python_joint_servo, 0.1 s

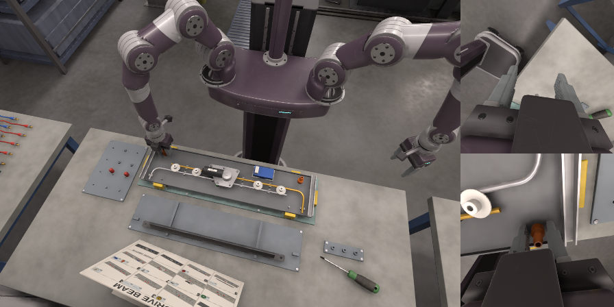R joints 45 30 65 82 -2 3 -43, 259 -390 49, 0 0 -100, -1 -100 0, 31. L joints 70 40 15 111 -1 15 47, 180 517 160, -1 -1 -100, 90 44 -1, 63. Torso joints 886. Base. Camera 744 38 1015, -48 -14 -87, -23 97 -2
right.servo_j([0.792, 0.517, 1.142, 1.427, -0.028, 0.054, -0.757])
right.gripper.move(0.031)
left.servo_j([1.216, 0.692, 0.261, 1.938, -0.019, 0.262, 0.825])
left.gripper.move(0.063)
torso.move(0.886)
base.move(0.000, 0.000, 0.000)

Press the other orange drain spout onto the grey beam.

right.servo_j([0.790, 0.465, 1.134, 1.468, -0.028, 0.072, -0.760])
right.gripper.move(0.032)
left.servo_j([1.091, 0.662, 0.295, 1.995, -0.013, 0.201, 0.642])
left.gripper.move(0.037)
